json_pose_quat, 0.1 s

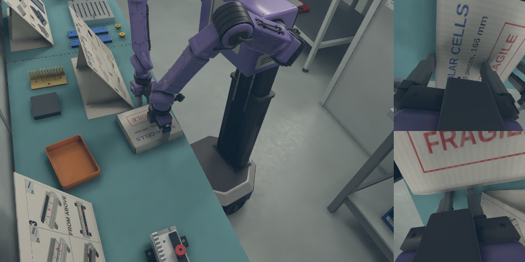R 426 -84 865, 0 6 -100, 100 -4 0, 31. L 457 90 900, -1 -16 -99, -4 -99 17, 94. Base. Camera 848 800 1820, -42 -51 -75, -83 54 10
{"right": {"position": [0.426, -0.084, 0.865], "rotation": [0.021, -0.719, -0.694, -0.021], "gripper": 0.031}, "left": {"position": [0.457, 0.090, 0.900], "rotation": [0.083, 0.996, -0.019, -0.003], "gripper": 0.094}, "base": [0.000, 0.000, 0.000]}

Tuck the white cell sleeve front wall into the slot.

{"right": {"position": [0.427, -0.076, 0.865], "rotation": [0.023, -0.722, -0.691, -0.027]}, "left": {"position": [0.456, 0.087, 0.900], "rotation": [0.088, 0.996, -0.019, -0.004]}}
